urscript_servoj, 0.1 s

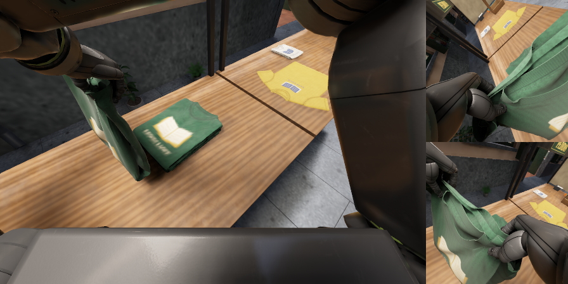R joints 136 -15 -92 85 100 -81 133, 362 239 1198, 3 40 -92, 91 -38 -14, 2, tips 13 32 105, 17 46 106, 3 46 105, -11 40 103, -23 41 92. L joints 140 67 -119 89 114 -79 -22, 494 381 1196, -4 15 -99, -76 64 13, 2, tips 16 -32 104, 18 -47 106, 4 -46 105, -11 -42 103, -23 -42 92. Torso joints 726. Base. Head 0 56. Camera 119 9 1385, 56 0 -83, 0 -100 1
servoj([2.3697, -0.2559, -1.6070, 1.4897, 1.7436, -1.4118, 2.3167]) # right
rq_move(249) # right
set_thumb([0.013, 0.032, 0.105]) # right
set_index([0.017, 0.046, 0.106]) # right
set_middle([0.003, 0.046, 0.105]) # right
set_ring([-0.011, 0.040, 0.103]) # right
set_little([-0.023, 0.041, 0.092]) # right
servoj([2.4442, 1.1774, -2.0734, 1.5505, 1.9881, -1.3858, -0.3900]) # left
rq_move(248) # left
set_thumb([0.016, -0.032, 0.104]) # left
set_index([0.018, -0.047, 0.106]) # left
set_middle([0.004, -0.046, 0.105]) # left
set_ring([-0.011, -0.042, 0.103]) # left
set_little([-0.023, -0.042, 0.092]) # left
set_torso([0.726])
set_base([0.000, 0.000, 0.0000])
set_head([0.0010, 0.9786])

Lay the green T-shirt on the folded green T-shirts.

servoj([2.3689, -0.2503, -1.6072, 1.4953, 1.7429, -1.4104, 2.3172]) # right
rq_move(255) # right
set_thumb([0.015, 0.053, 0.096]) # right
set_index([0.017, 0.034, 0.101]) # right
set_middle([0.004, 0.040, 0.103]) # right
set_ring([-0.011, 0.040, 0.102]) # right
servoj([2.4439, 1.1735, -2.0733, 1.5511, 1.9878, -1.3844, -0.3864]) # left
rq_move(255) # left
set_thumb([0.015, -0.051, 0.096]) # left
set_index([0.017, -0.035, 0.101]) # left
set_middle([0.003, -0.040, 0.102]) # left
set_ring([-0.011, -0.041, 0.102]) # left
set_base([-0.001, 0.001, 0.0006])
set_head([0.0029, 0.9781])
